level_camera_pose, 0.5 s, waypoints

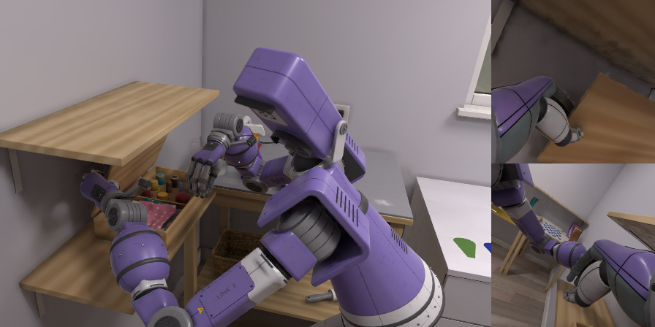R -80 489 931, -14 91 -39, -37 -41 -83, 14, tips 15 32 124, 21 61 125, 4 61 125, -13 61 121. L -349 492 981, -11 32 94, 90 43 -4, 20, tips 15 -29 124, 21 -64 126, 4 -64 125, -13 -64 122. Base. Camera 676, 2 40 92, 100 -6 0
R480622483486591461463459417014t500500500i500500500m500500500r500500500 L413623495489532594590543496020t500500500i500500500m500500500r500500500 B500500500

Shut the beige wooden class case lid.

Rt500499501i500501500 L416622495493534594587548489019t501498500
